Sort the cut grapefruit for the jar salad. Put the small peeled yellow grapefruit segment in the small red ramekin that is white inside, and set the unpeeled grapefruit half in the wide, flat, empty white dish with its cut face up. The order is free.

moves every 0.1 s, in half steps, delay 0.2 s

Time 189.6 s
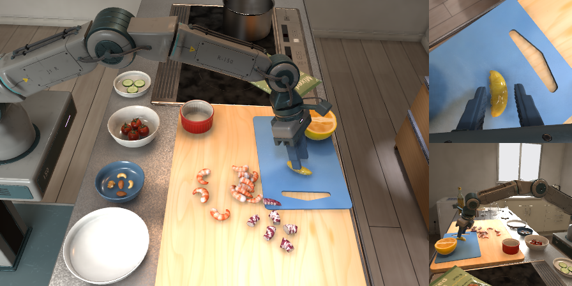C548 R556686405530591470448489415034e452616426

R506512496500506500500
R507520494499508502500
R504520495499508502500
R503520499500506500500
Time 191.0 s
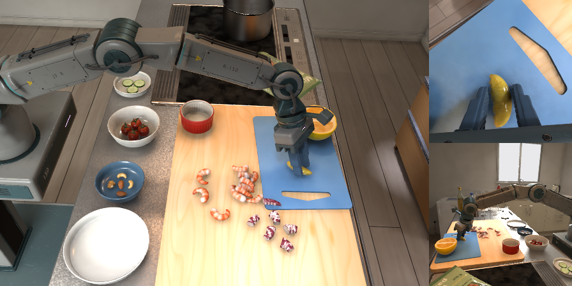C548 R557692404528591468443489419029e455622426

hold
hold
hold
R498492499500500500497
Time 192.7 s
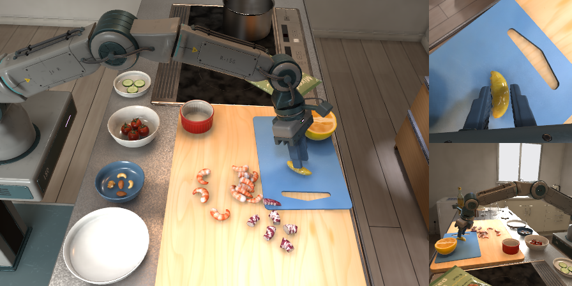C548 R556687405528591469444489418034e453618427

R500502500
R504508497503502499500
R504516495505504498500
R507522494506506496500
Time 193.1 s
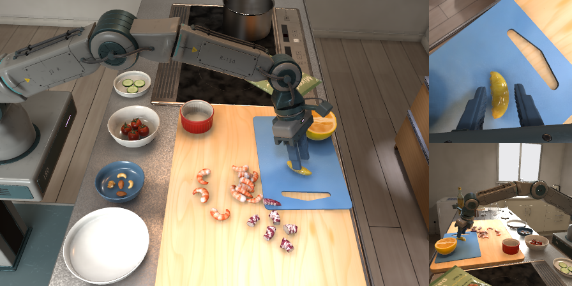C548 R556687405528591469443489418034e453618427

R504522495507504494500
R504520497
R501516498
hold
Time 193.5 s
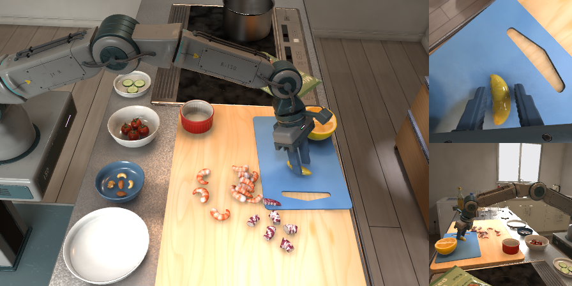C548 R557690404530591471441494420034e454620425

hold
R499504502500502500497
hold
hold
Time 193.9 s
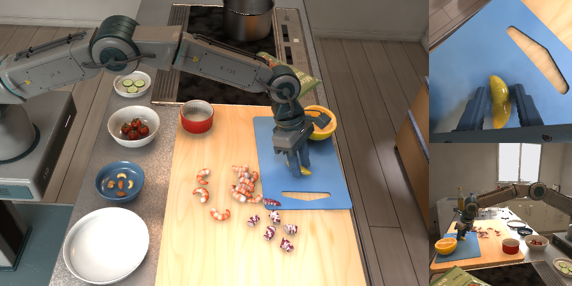C548 R557692404531591472440495420032e454620425

R500504500501498503497
hold
R500504500500500500497
hold
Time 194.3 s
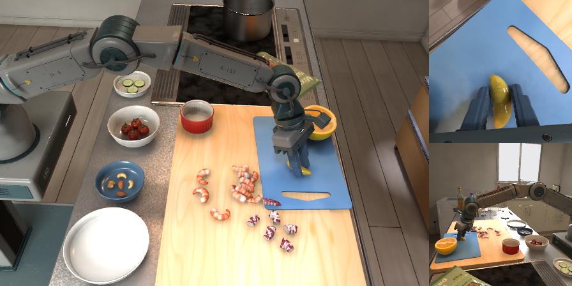C548 R557692404530591472441495420027e454620425

R500504500499500502497
hold
hold
R497494501500500500490
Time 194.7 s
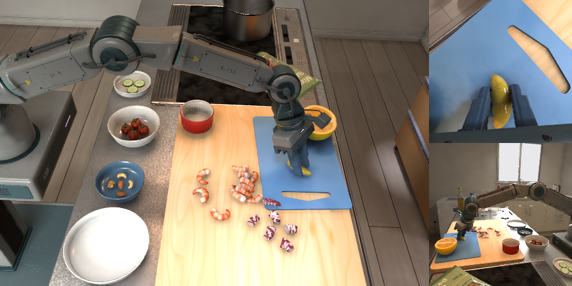C548 R557692404530591472440495420025e454620425

R495480502500500500490
R486460507500498500500
R476444513500494500509
R504510497500500500500
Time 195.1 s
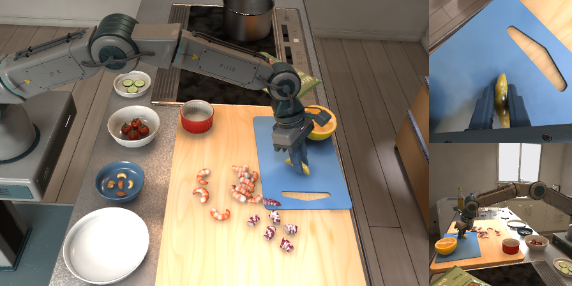C548 R557690404530591472440495420016e453619425

R515536492500504500500
hold
hold
hold
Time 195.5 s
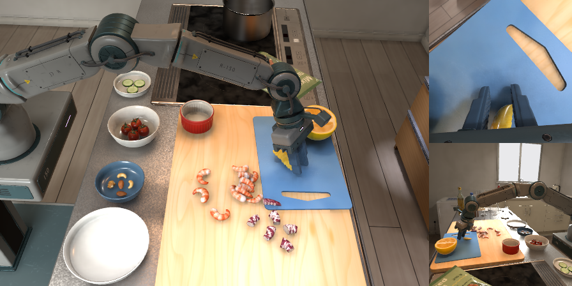C548 R557691404530591472440495420025e453619425

hold
hold
R496490498
R496482500500502500504
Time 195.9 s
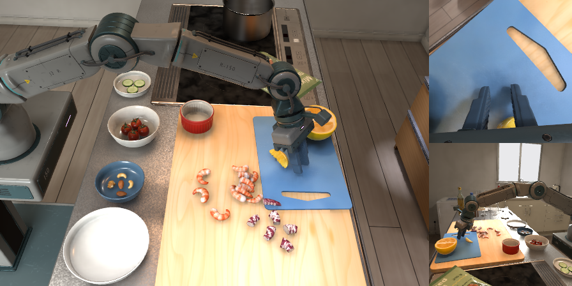C548 R557690404530591472440495420025e453618425

R489474504504510500500
R484474510509520500504
R477480516513528501500
R475488521514532502507
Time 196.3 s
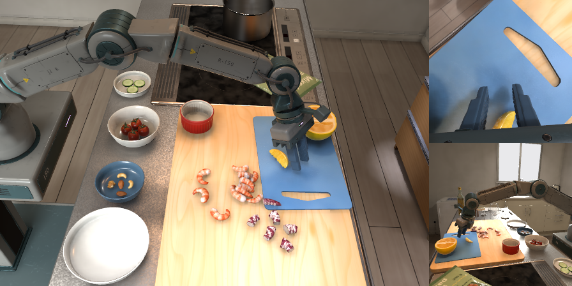C548 R555686405528592473435497424033e452616426

R473496525514532502500
R472498527513532501500
R474500528511532501500
R477500527510530502500
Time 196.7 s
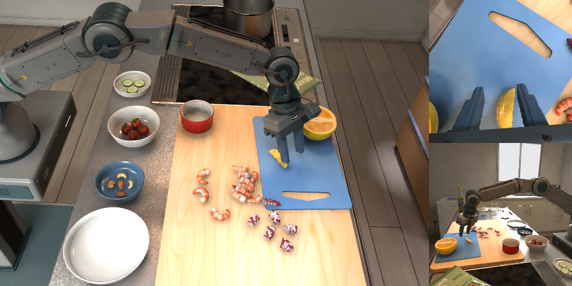C548 R550684410522595476420503440040e450613428

R480500519508522502500
R484500515504512500500
hold
hold
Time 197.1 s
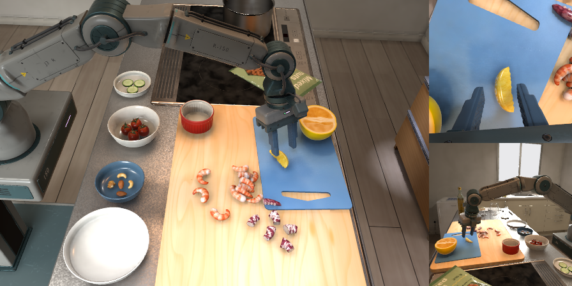C548 R545684414517596478411505454040e449610430

hold
hold
hold
R501510498502498501500
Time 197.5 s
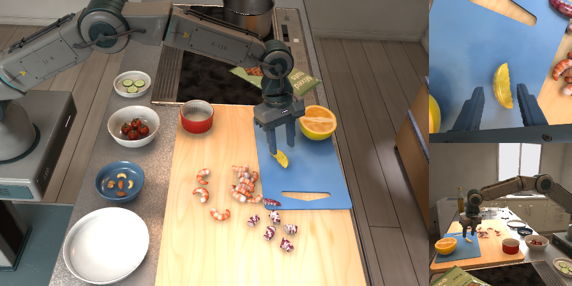C548 R545684414517596478411505454040e449610430

R503522495502496501500
R503532493500494500500
R503536493500494500500
R502530496
R502522496
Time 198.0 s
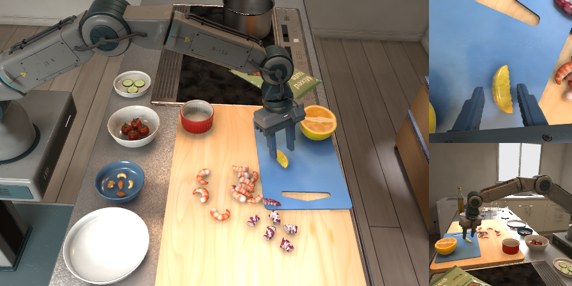C548 R546689413518596479413505451040e450612429

R500512500
hold
hold
R500502500500498500497
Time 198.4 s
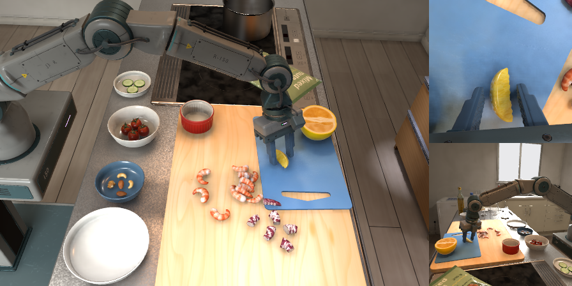C548 R546692413518596479413506451040e451613429

R501500498
R501500498500498500497
hold
R500498500500500500497
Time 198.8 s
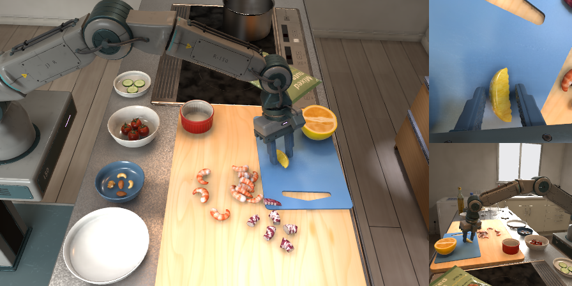C548 R546692413518596479414505450034e450613429

hold
R500500500500500500497
R500500500
R500500500500500500497
